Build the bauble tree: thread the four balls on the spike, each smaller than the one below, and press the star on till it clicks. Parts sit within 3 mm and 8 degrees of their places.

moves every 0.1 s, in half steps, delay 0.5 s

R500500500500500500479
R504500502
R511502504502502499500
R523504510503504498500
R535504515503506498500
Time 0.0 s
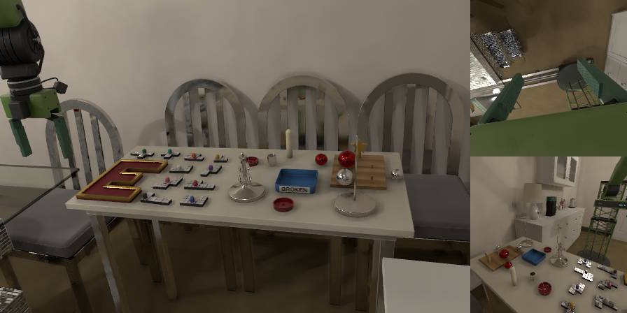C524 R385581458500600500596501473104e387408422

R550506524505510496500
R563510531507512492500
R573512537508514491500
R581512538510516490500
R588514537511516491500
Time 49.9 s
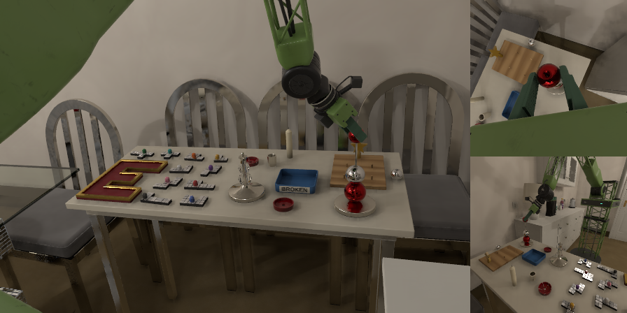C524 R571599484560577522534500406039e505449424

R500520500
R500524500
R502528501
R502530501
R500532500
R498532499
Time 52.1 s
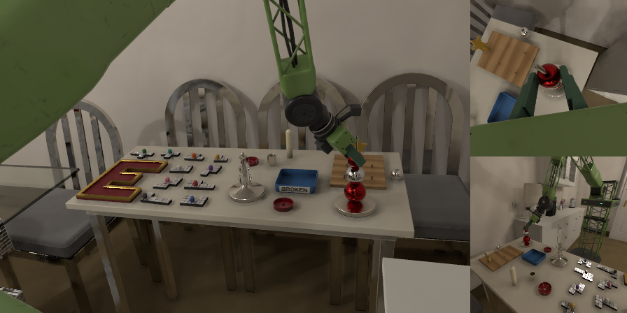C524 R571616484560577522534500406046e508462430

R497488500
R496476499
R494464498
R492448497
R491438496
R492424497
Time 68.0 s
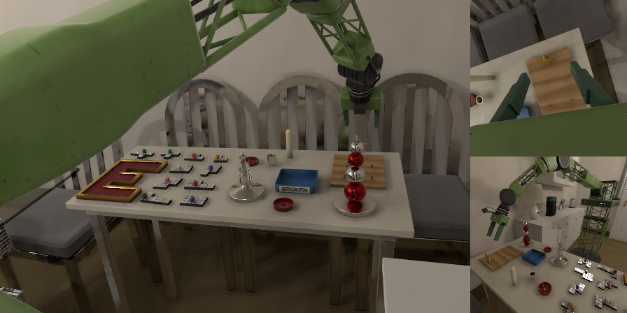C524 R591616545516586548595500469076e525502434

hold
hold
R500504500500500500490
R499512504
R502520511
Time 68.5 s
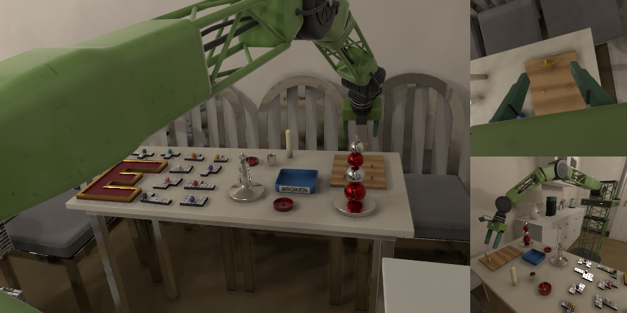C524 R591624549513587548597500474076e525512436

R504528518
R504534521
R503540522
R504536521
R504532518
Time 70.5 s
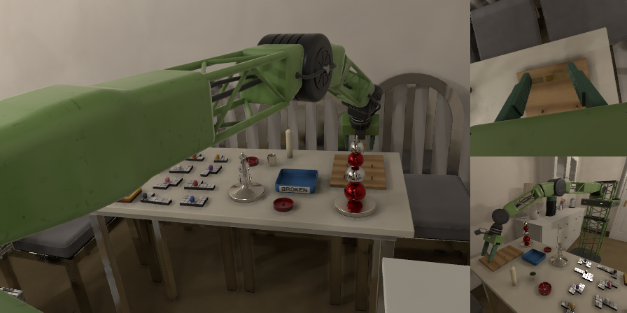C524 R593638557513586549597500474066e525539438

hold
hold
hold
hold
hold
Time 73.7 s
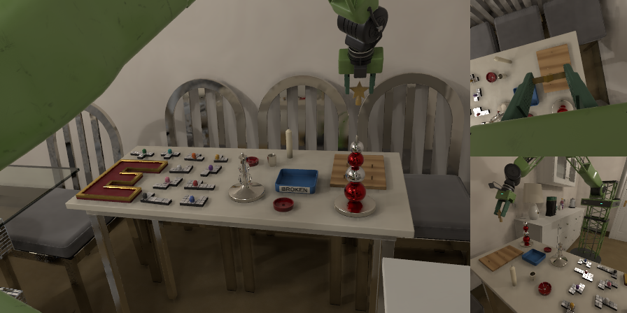C524 R583582527513586549596500474053e519459421

R479502422
R478502423
R477504428
R478510436
R482514447
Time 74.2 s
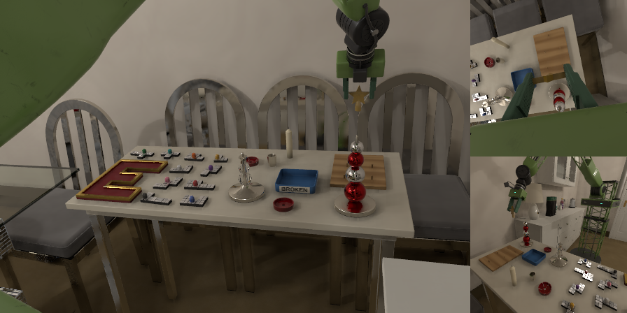C524 R576581506513586549596500474053e518443411

R488520463
R492524481
R496522495
R498516499
hold
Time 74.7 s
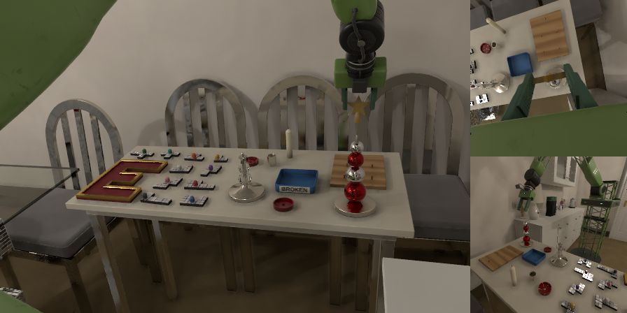C524 R571582488513586549596500474053e518435404

hold
hold
R502502504
R502506507
hold
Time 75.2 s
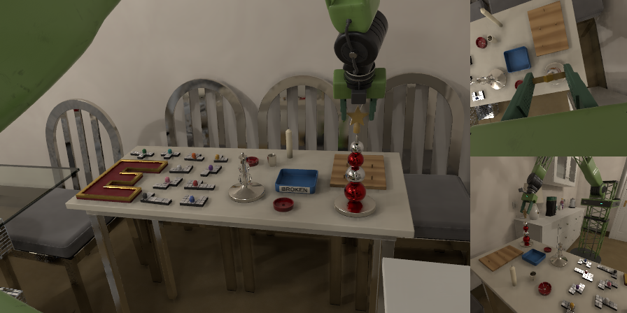C524 R570587485513587548597500474053e519437404

R502500501
hold
hold
R502502501
R503502500
R501506498
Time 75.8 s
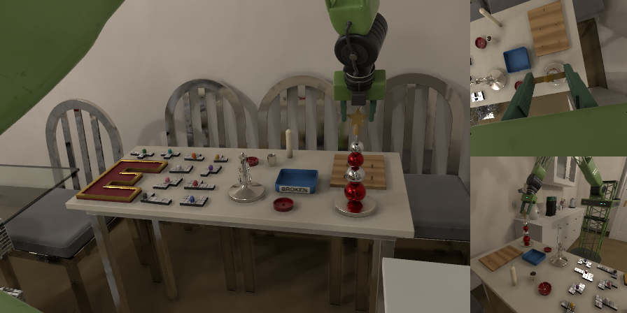C524 R570587486513586548597500474053e519437405

R501508498
R500510500
R499512502
R497512500
R498512499
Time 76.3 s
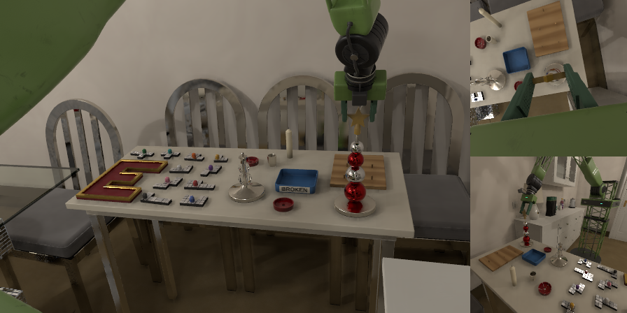C524 R571588486513587548597500474053e520438405

R501510498
R500510500
R500508500
hold
hold
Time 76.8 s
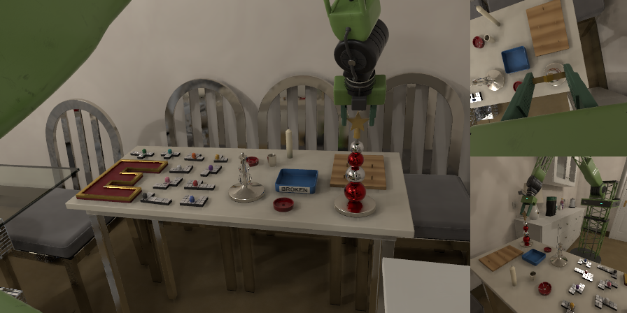C524 R570591486513586549597500474053e520440406

hold
R500502500
hold
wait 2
R503502500
R503504500
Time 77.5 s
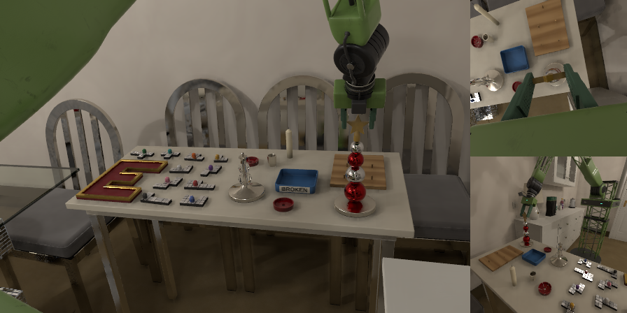C524 R570592486513586549597500474053e521441407

R503508500
R502508501
R502510501
R502512501
R502516501
hold
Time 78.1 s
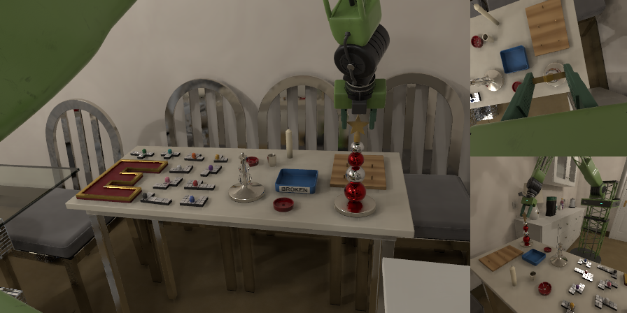C524 R571593486513586549597500474053e521441407

R502518501
hold
hold
hold
R503516502
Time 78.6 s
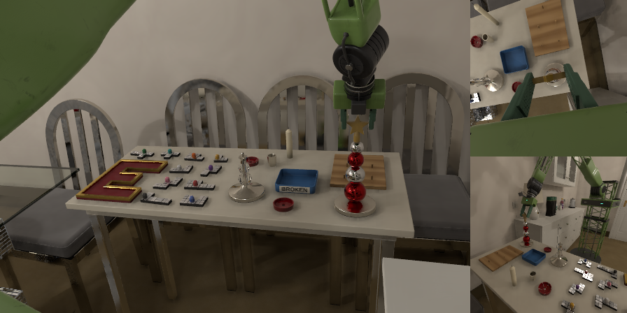C524 R570593486513586549597500474053e521441407

R503514502
R503510502
R504508501
R504506501
R503504502
R500502503
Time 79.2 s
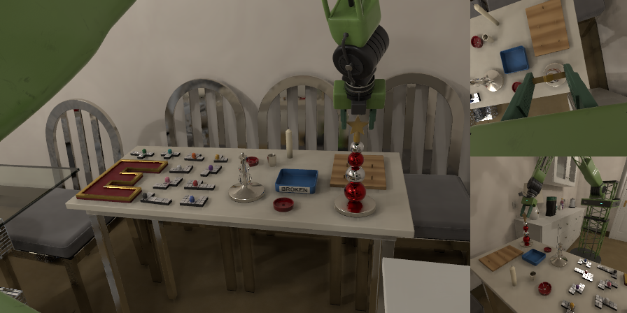C524 R570593486513586549597500474053e521441407

R502500501
R500498500
hold
hold
R498496499
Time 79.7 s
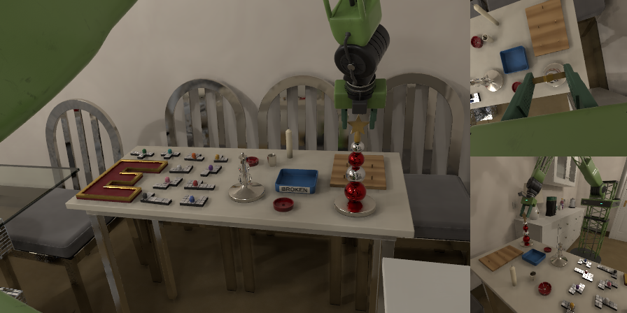C524 R571593487513586548597500474053e521441407

R500494497
R500492497
R500494497
hold
R501498498
hold
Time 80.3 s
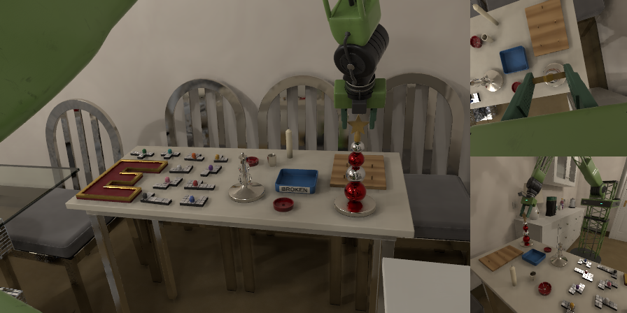C524 R571592487513587548597500474053e521441407

hold
R498498499
R498496499
R501492498
R501488498
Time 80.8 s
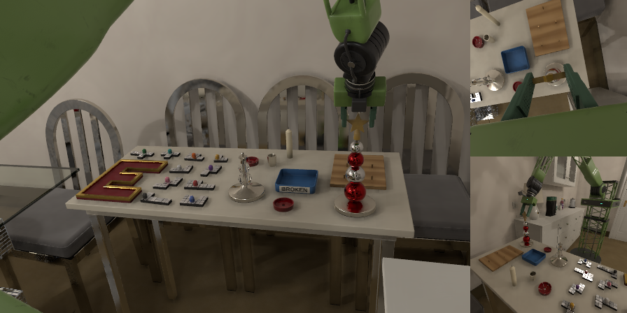C524 R571591486513586549597501474053e521440406

R501486498
R498486499
R499490502
R500494500
hold
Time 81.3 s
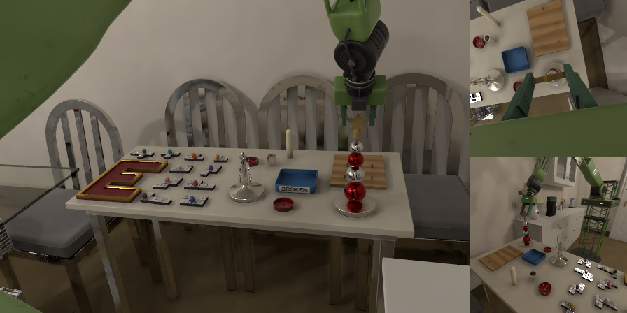C524 R571590486513586549597500474053e520439406

hold
hold
R499502502
R500504503
R499508502
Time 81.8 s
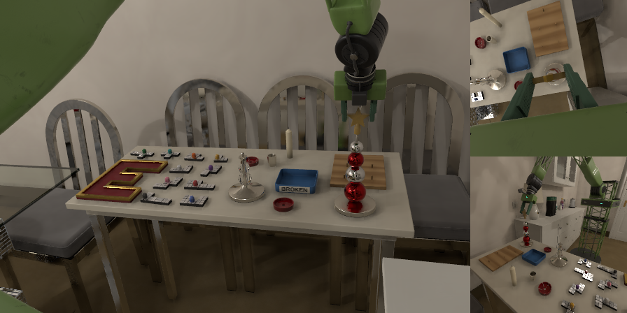C524 R570587486513587548597500474053e520437405

R500512500
R500514500
R500514500
R500512500
R500512500
R500512500
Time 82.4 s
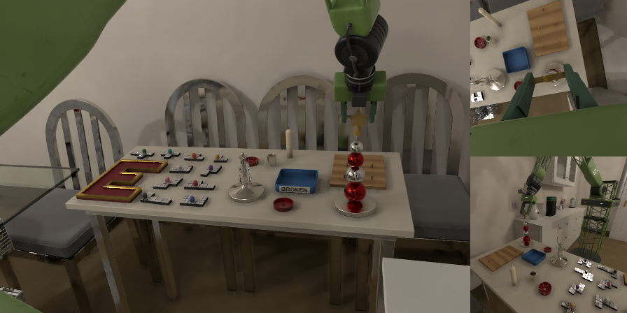C524 R570589486513586548597500474053e520439405

R500510500
R500508500
R500508500
R502510501
R500512503
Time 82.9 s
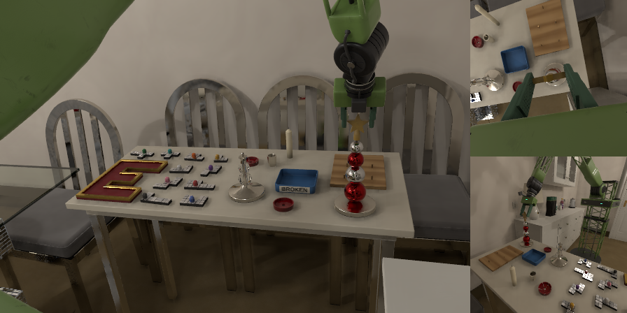C524 R570592486513586549597500474053e521441407

R500514503
R500516503
R500518503
hold
hold
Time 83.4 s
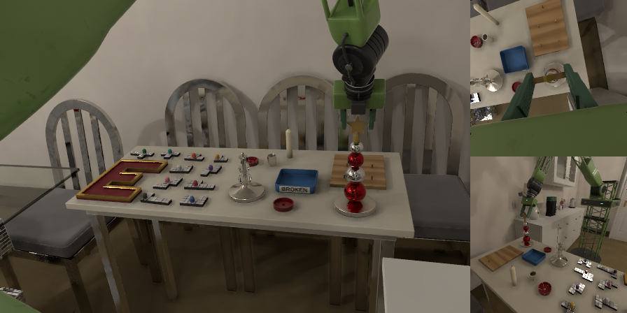C524 R570593486513586549597500474053e521441407

hold
hold
R502516501
hold
R501512498
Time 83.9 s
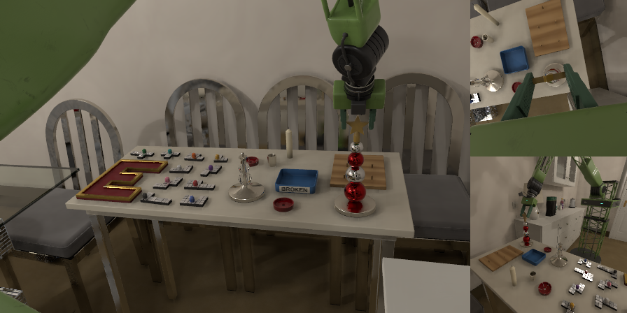C524 R570593486513586549597500474053e521442407

R501510498
R501506498
R500504497
R498502499
R498500499
hold
R498498496
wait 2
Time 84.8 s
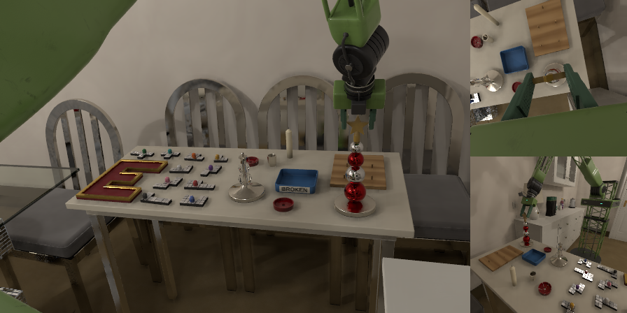C524 R570593486513586549597500474053e521441407

hold
R498500499
R500502500
hold
hold
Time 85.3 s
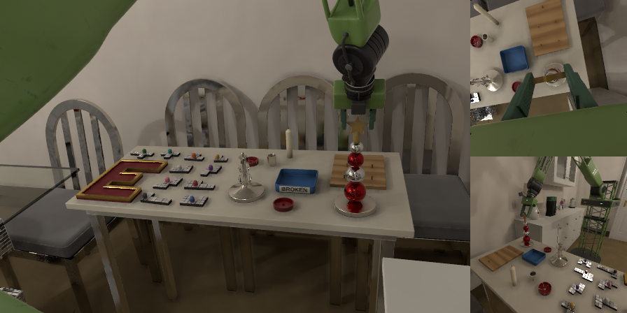C524 R570593486513586549597500474053e521441407

R500502497500500503535
hold
hold
hold
hold
hold
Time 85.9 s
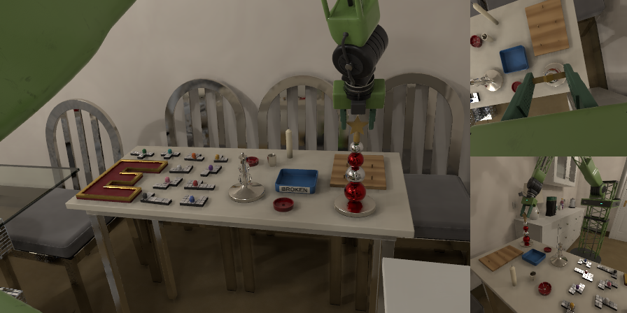C524 R570593486513587548597500474055e521441407

hold
hold
R500498500500500500515
R500494497
R499484492
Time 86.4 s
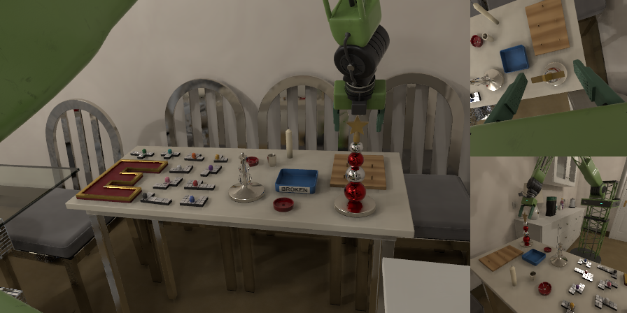C524 R570593486512587548597501474089e521441407

R496474485
R493466480
R492458477
R489444474
R484436471
R483434472
R483438472500500500500
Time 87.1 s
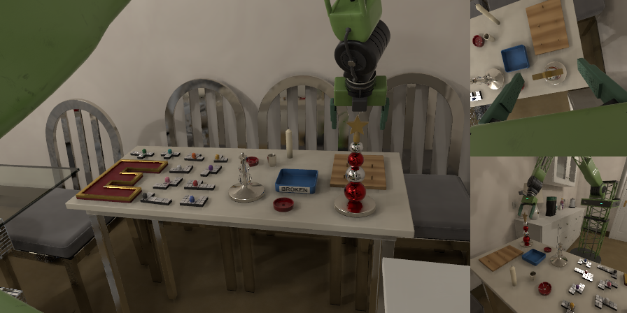C524 R570589484513587548597501474104e520436404

R482438474
R478438476
R481446478
R487456480
R489464484
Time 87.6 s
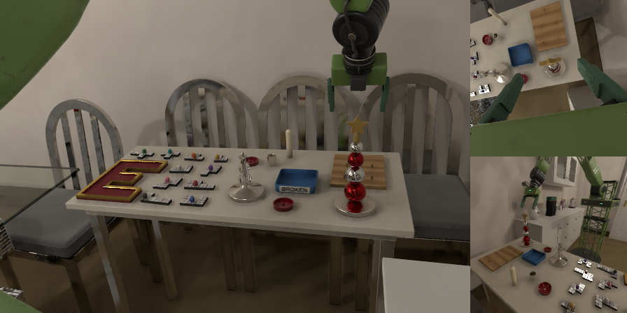C524 R566572476513586549597501474104e514422395

R488470489
R492482494
R495492496
R497496498
R498498499
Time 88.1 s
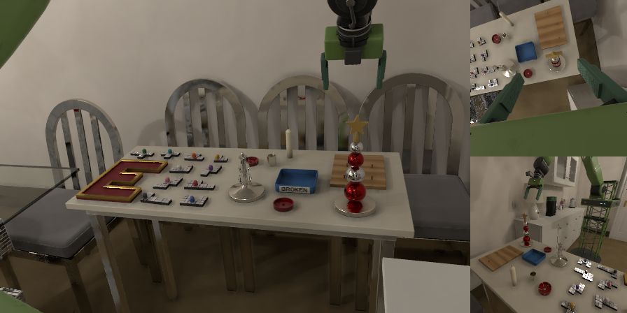C524 R562558470513586549597501474104e507411387

hold
hold
hold
hold
hold
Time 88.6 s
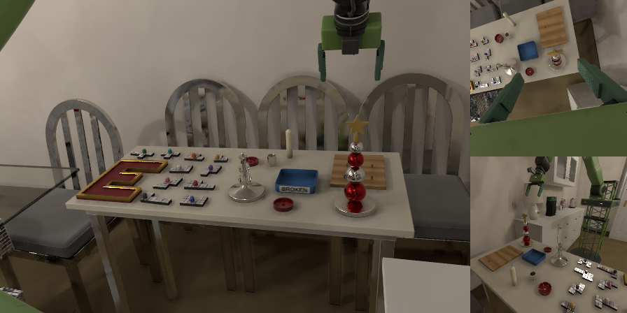C524 R560555469513586549597501474104e505409385

hold
hold
hold
hold
hold
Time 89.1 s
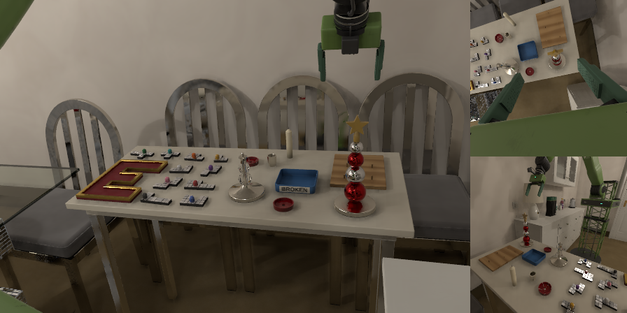C524 R560555469513586549597501474104e505409385

hold
hold
hold
hold
hold
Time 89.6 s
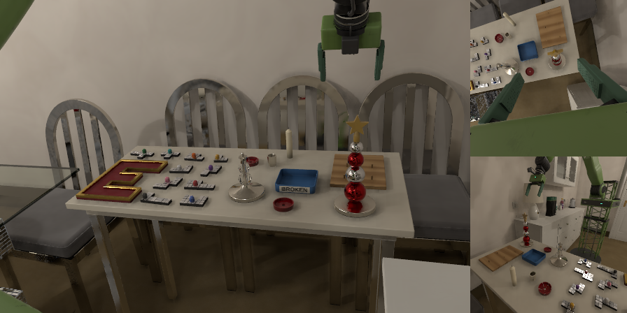C524 R560555469513586549597501474104e505409385

done
